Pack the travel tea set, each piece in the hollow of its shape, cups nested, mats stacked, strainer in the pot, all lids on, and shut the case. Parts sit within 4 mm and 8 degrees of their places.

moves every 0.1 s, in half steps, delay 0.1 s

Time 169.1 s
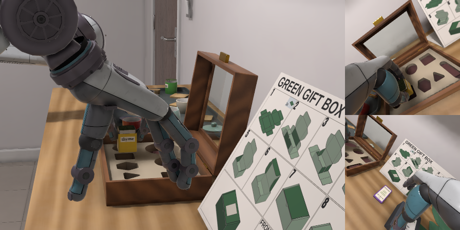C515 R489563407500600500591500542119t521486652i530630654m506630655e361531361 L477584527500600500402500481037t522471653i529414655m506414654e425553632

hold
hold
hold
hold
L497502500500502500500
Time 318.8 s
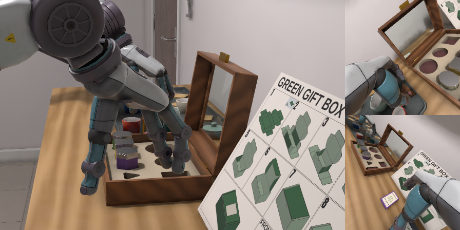C515 R489563416500600500574500567119t521486652i530630654m506630655e368535363 L485580575499600500401499513046t522476653i530410655m506409654e393520674

Lm500499500
hold
L500502500
L500504500
L500508500500500497500
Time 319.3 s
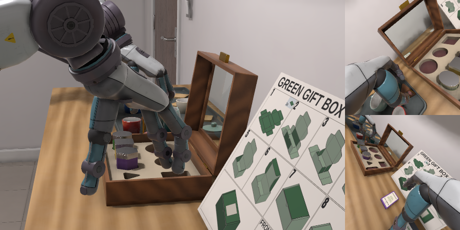C515 R489563416500600500574500567119t521486652i530630654m506630655e368535363 L485580575499600500401499513045t522475653i530409655m506409654e393520674

L500510500
L497512500
L499514502500502497500
L500514500
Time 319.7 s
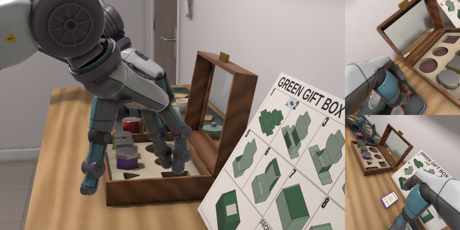C515 R489563416500600500574500567119t521486652i530630654m506630655e368535363 L485582575501600500401501513045t522475653i530409655m506409654e393522674

L500512500
L500508500
L500506500500498497500
hold
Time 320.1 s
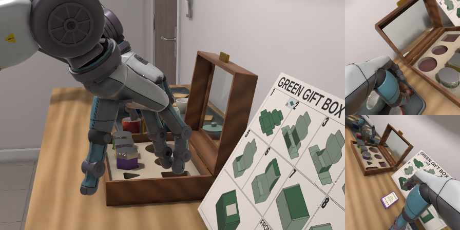C515 R489563416500600500574500567119t521486652i530630654m506630655e368535363 L485585575502600500401502513045t522475653i530409655m506409654e393523675

L499502502500500500500
hold
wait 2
Lt500497500i500504500m500503500
Lt500495500i500506500m500504500
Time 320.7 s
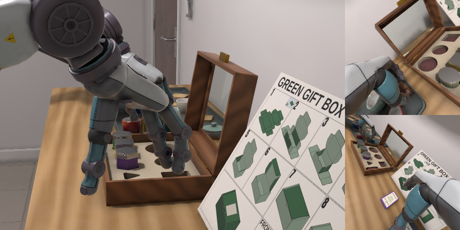C515 R489563416500600500574500567119t521486652i530630654m506630655e368535363 L485585575503600500401503513045t522475653i530409655m506409654e392524675

Lm500504500
Lt500496500i500506500m500504500
Lt500497500i500506500m500504500
Lt500497500i500506500m500504500
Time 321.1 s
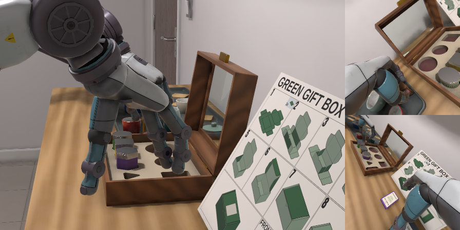C515 R489563416500600500574500567119t521486652i530630654m506630655e368535363 L485585575503600500401503513035t522470653i530416655m506414654e392524675

Lt500496500i500506500m500504500
Lt500496500i500506500m500504500
Lt499496500i500506500m500504500
Lt499496500i500506500m500504500
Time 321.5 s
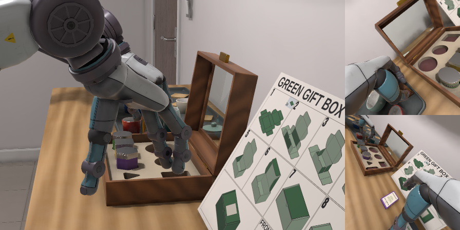C515 R489563416500600500574500567119t521486652i530630654m506630655e368535363 L485585575503600500401503513024t522466653i530423655m506419654e392524675

Lt500499500i500502499m500499500
Lt501495499i500503499m500500499
Lt501492498i500504498m500502499
hold
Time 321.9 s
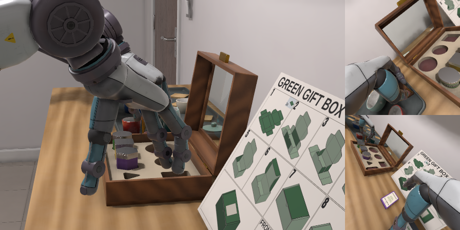C515 R489563416500600500574500567119t521486652i530630654m506630655e368535363 L485585575503600500401503513021t521464653i530426655m506420654e392524675

Lm500504500
hold
Lm500503499
hold
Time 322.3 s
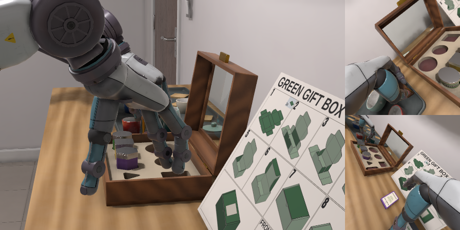C515 R489563416500600500574500567119t521486652i530630654m506630655e368535363 L485585575503600500401503513019t522463653i530427654m505421655e392524675

hold
hold
L500484500i499504499
L501464498m501503499
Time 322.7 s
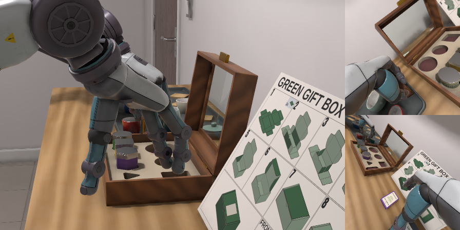C515 R489563416500600500574500567119t521486652i530630654m506630655e368535363 L485585575503600500401503513019t522463653i530427654m505421654e392524675

L501444498
Re501500498 L501430498e497464497
L498428496
L499436486t501493498
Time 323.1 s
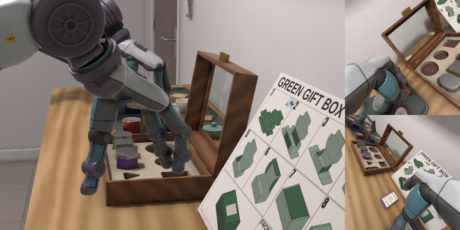C515 R489563416500600500574500567119t521486652i530630654m506630655e368535363 L485574575503600500401503513019t521463653i530427654m506421654e392519675

L498458466500498500500i500505499
L498476448500494500500e533474465
L499490432502494501500t501492498
L497496425502494501500
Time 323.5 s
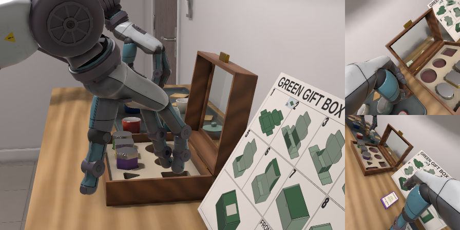C515 R489563417500600500574500567119t521486652i530630654m506630655e368534363 L485564568503600499401503511019t522463653i530428655m506421654e395513670

L496502422502492501500e550484443
L498500424501492498500i499505498m500504498
L497500425501494498500
L497500425500494500500e544484438
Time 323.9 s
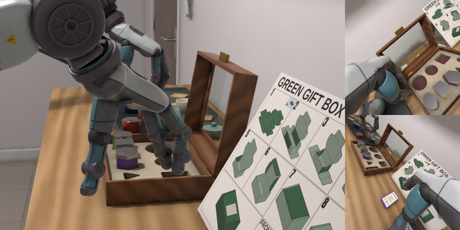C515 R489564416500600500574501567119t521486652i530630654m506630655e368535363 L484564552502600501400502506018t522463653i530428655m506421654e406510658

L495504424502494501500
L496502422503494500500
L496502422501494498500e541488429
L498500424500492500500
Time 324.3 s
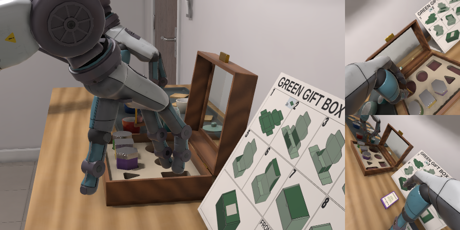C515 R489563416500600500574501567119t521486652i530630654m506630655e368535363 L483564535502600502400502501018t522463653i530428654m505421654e416507644

L495500424500492500500
L495502424500494500500e532488427
L495502424501494498500
L495500424501494498500
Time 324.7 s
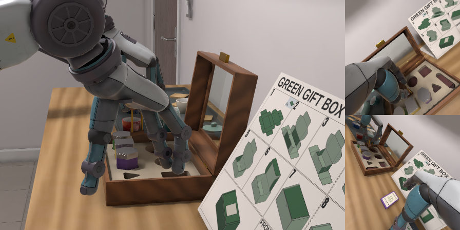C515 R489563416500600500574501567119t521486652i530630654m506630655e368535363 L482565519501600502400502495018t522463653i530428654m505421654e423505628

L495504424502494501500e525496423
L498504429500494500500
L498516442501494498500
L497530458
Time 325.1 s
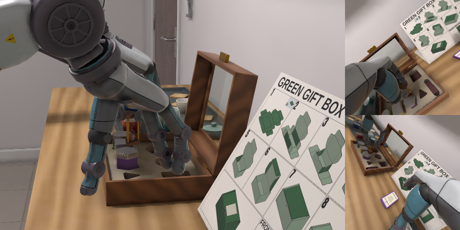C515 R489564416500600500574501567119t521486652i530630654m506630655e368535363 L481565503501600503400501490018t522463653i530428654m505421654e429504612

L499546477500498500500e511518472
L498552493
L498544499
L500532500
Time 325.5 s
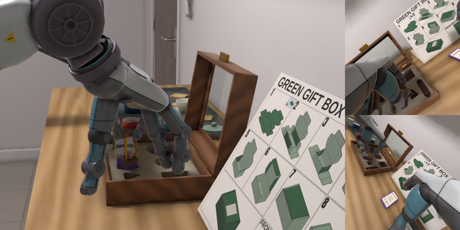C515 R489563416500600500574500567119t521486652i530630654m506630655e368535363 L481574497501600504401502488018t522463653i530428654m505421654e431508605

L500514500
hold
hold
L500502500497498500500
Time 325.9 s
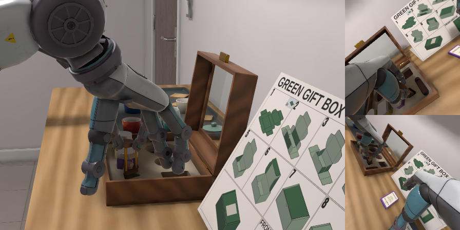C515 R489563416500600500574500567119t521486652i530630654m506630655e368535363 L481578497501600503401502488018t522463653i530428654m505421654e432510605

L501504498493498499500
L503504497493498499500
L501504498493498499500
hold
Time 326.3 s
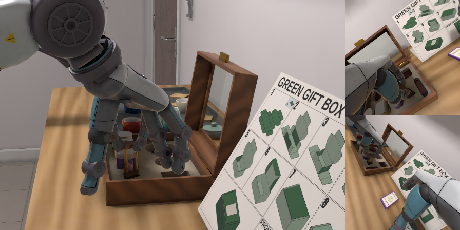C515 R489563416500600500574500567119t521486652i530630654m506630655e368535363 L481579496502600499401502487018t522463653i530428654m505421654e432512606

hold
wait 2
L503500500500502500500
hold
hold
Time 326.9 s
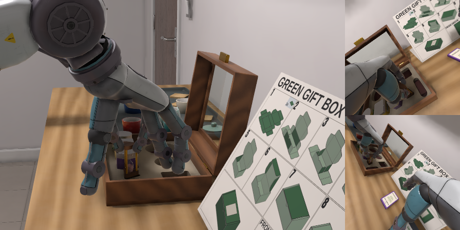C515 R489563416500600500574500567119t521486652i530630654m506630655e368535363 L481579496502600498401502487018t522463653i530428654m505421654e432513607

L500504500
L500508500
L500510500e500500500
L500510500
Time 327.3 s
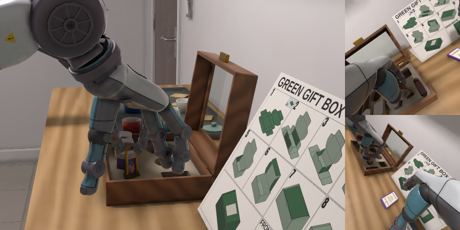C515 R489563416500600500574500567119t521486652i530630654m506630655e368535363 L481580496502600498401502487018t522463653i530428654m505421654e432513607

L500508500
L500508500
L500510500
L500510500
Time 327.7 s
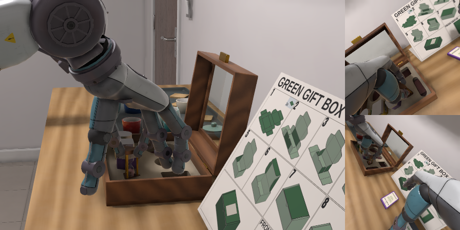C515 R489563416500600500574500567119t521486652i530630654m506630655e368535363 L481582496502600498401502487018t522463653i530428654m505421654e432514607

L500510500
L500508500
L500508500
L500510500
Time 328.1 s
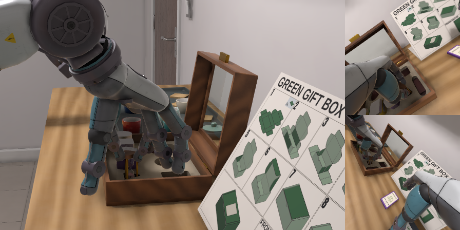C515 R489563416500600500574500567119t521486652i530630654m506630655e368535363 L481584496502600498401502487018t522463653i530428654m505421654e432515607

L500508500
L500500500
hold
hold
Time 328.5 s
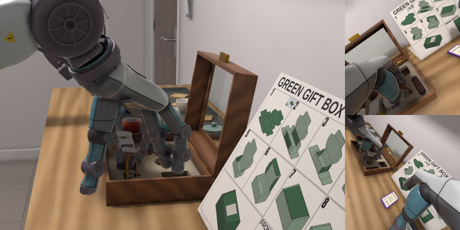C515 R489563416500600500574500567119t521486652i530630654m506630655e368535363 L481585496502600498401502487018t521463653i530428654m505421654e432516607

hold
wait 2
Lt501493499i500503499m501502500
Lt500498500i500501500m500501500
Lt500501500i500499500m500500499
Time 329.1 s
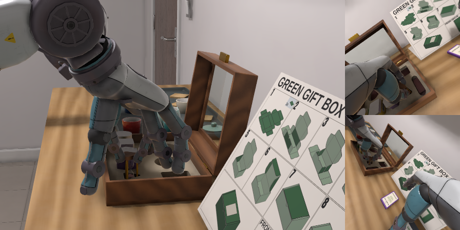C515 R489563416500600500574500567119t521486652i530630654m506630655e368535363 L481585496502600498401502487018t521463653i530428654m505421654e432516607

Lm500500499
Lt500501500i500499500m500499500
Lt500501500i500499500m500498500
Lt500503500i500497500m500496501
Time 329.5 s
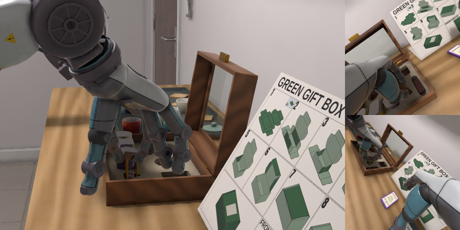C515 R489563416500600500574500567119t521486652i530630654m506630655e368535363 L481585496502600498401502487022t521465653i530426655m505420654e432516607

Lt500507500i500490500m500492501
Lt500509500i500484500m500489501
Lt500508500
Lt500504500m501497500
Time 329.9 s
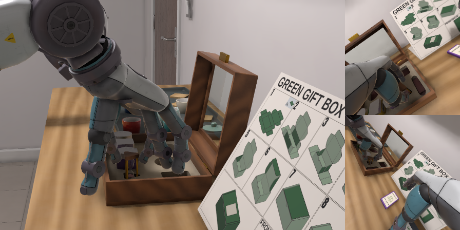C515 R489563416500600500574500567119t521486652i530630654m506630655e368535363 L481585496502600498401502487041t521473653i530414655m505410655e432516607

hold
hold
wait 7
L500478500
L500456503
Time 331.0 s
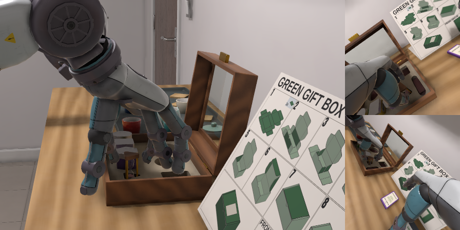C515 R489563416500600500574500567119t521486652i530630654m506630655e368535363 L481585496502600498401502487046t521475653i530409655m506409655e432516607

L501442517
L498444536t501501500i500499500m500499500e484466536
L498464565i500498500
L499486589500502500500t500501500i500499500
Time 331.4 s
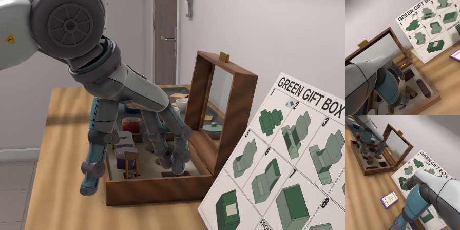C515 R489563416500600500574500567119t521486652i530630654m506630655e368535363 L482574500502600498401502487046t521475653i530409655m506409655e430510611

L501500602t500502500i500498500m500498500e466502596
L500504603m500499500
L498502599502502501500t500503500i500497500m500497500e459504592
L498502597t500501500i500499500m500499500
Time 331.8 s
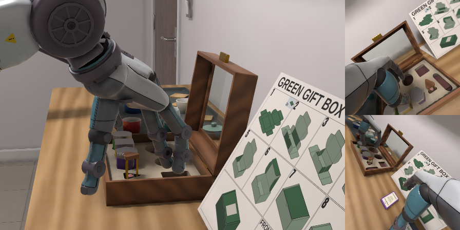C515 R489563417500600500574500567119t521486652i530630654m506630655e368535363 L482573520503600497401502488050t521477653i530407655m506407655e424510631

L499502598500502500500t500503500i500497500m500497500e450504587
L501504602t500501500i500499500m500499500
L502500603502502501500t500504500i500497500m500497500e443506583
L501500602t500501500i500499500m500499500
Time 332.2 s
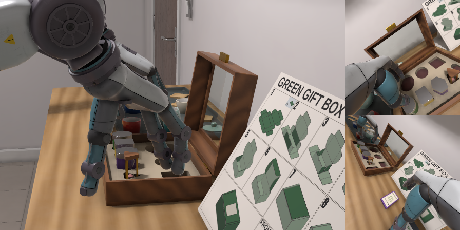C515 R489564416500600500574500567119t521486652i530630654m506630655e368535363 L481573542503600498401503490055t521479653i530404655m506404655e413512650

L499502601t500504500i500497500m500497500e438508573
Re502504501 L497504601500502500500t500501500i500499500m500499500
L498502602t500504500i500496500m500497500
L501496602t500501500i500499500m500499500
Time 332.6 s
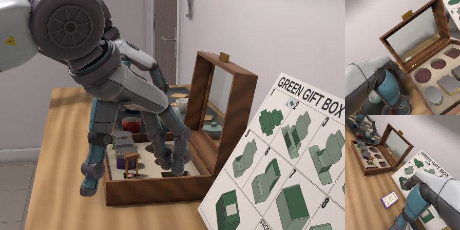C515 R489564416499600500574500567119t521486652i530630654m506630655e368536363 L481574564502600498400502492060t521482653i530402655m506402655e400514666

L497508601t500504500i500496500m500496500
L499504601502502501500t500501500i500499500m500499500
L499504601t500504500i500496500m500496500e429510550
Re500500500 L499502601500502500500t500501500i500499500m500499500
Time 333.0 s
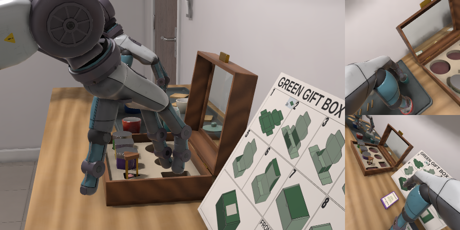C515 R489563416500600500574500567119t521486652i530630654m506630655e368535363 L481574586502600498400502493066t521485653i530399655m506399655e385518680

L498502602t500504500i500497500m500497500e432512541
L501498602t501501500i500499500m500499500
L498510602502502501500t501504500i500497500m500497500
L502500600t500501500i500499500m500499500e440512529
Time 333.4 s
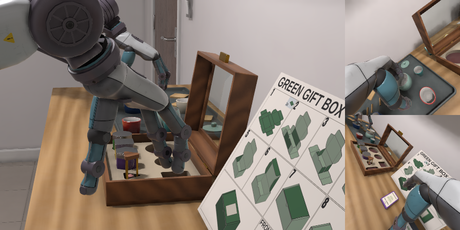C515 R489563416500600500574500567119t521486652i530630654m506630655e368535363 L481575609502600498400502494071t521488653i530396655m506396655e370520689

L499504601t500504500i500496500m500496500
L497504601500502500500t500501500i500499500m500499500
L498504602t500503500i500496500m500496500e449510519
L501500602t500501500i500499500m500499500
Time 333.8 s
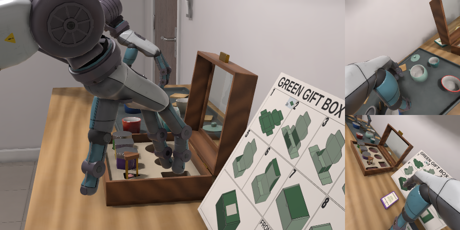C515 R489563416500600500574500567119t521486652i530630654m506630655e368535363 L481575631502600499400502496077t521491653i530393655m506393655e358524695

L502500600501502498500t500504500i500497500m500496500
L501502599t500502500i500499500m500499500
Re500502500 L501502599t500504500i500496500m500497500e468506509
L499502601500502500500t500501500i500498500m500499500
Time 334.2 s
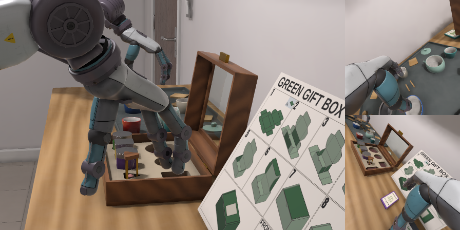C515 R489563416500600500574500567119t521486652i530630654m506630655e368534363 L482575653502600499400502497082t521493653i530391655m506390655e348526698

L499502601t500503500i499497500m500496500
L499504601m500498500
L499502601503500500500t500504500i500497500m500497500e485502505
L498502602503502500500t500502500i500498500
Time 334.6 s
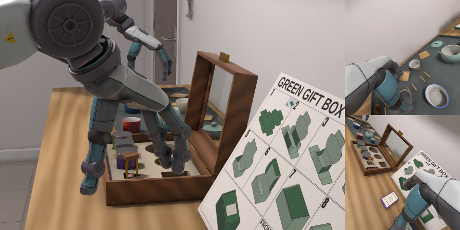C515 R489563416500600500574500567119t521486652i530630654m506630655e368534363 L482576675502600499400502498088t521496653i530388655m506388655e343528699

L499502601t500503500i500497500m500497500
L499504601
L499502601t500503500i500497500m500497500e502500501
L499502601500502500500
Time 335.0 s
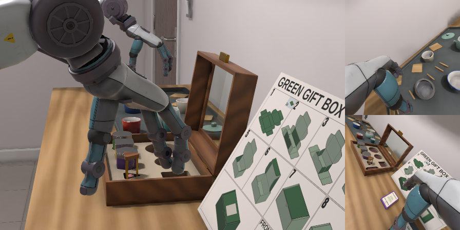C515 R489563416500600500574500567119t521486652i530630654m506630655e368534363 L482576697502600499400502499094t521499653i530385655m506385655e341529700

L499504595t500503500i500497500m500497500
L500516585503502500500
L501536557i500499500
L500550527e503508500
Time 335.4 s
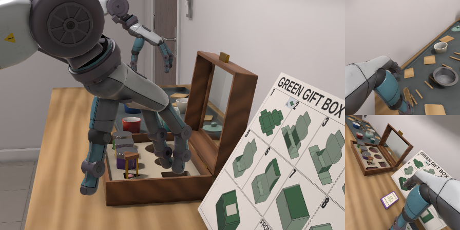C515 R489563416500600500574500567119t521486652i530630654m506630655e368534363 L482578717502600499400502501101t521503653i530381655m506382655e344530699

L499548507
L499536502
L498522499
hold
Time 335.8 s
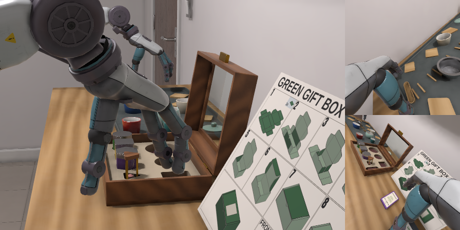C515 R489563416500600500574500567119t521486652i530630654m506630655e368535363 L482588721502600500400502501102t521503653i530381655m506381655e344532699

hold
hold
Lm500501500
Lt500502500i498497500m500517497
Lt500506499i495493499m501548478
